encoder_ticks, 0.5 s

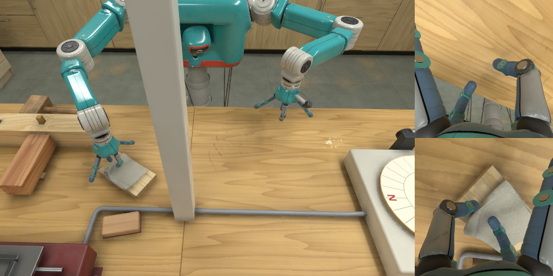R joints 75 39 -70 58 85 -84 -26, 592 -259 895, -1 0 -100, 53 85 0, 23, tips 0 -19 123, 95 0 110, 0 18 123, -94 0 110. L joints 61 74 -53 113 -90 93 39, 421 331 979, 0 1 -100, 97 -22 0, 38, tips 0 26 123, 96 0 109, 0 -26 123, -95 0 110. Torso joints 455. Camera 1118 84 1642, -65 -2 -76, -3 100 0
2901,2496,1250,2705,3012,1091,1757,23,0,-19,123,95,0,110,0,18,123,-94,0,110,2745,2884,1443,3331,1022,3109,2491,38,0,26,123,96,0,109,0,-26,123,-95,0,110,455

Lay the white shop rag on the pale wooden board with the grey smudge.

2890,2486,1247,2694,3004,1104,1754,26,0,-19,123,97,0,108,0,20,123,-96,0,109,2745,2884,1443,3330,1022,3110,2491,39,0,25,123,95,0,109,0,-26,123,-97,0,108,455
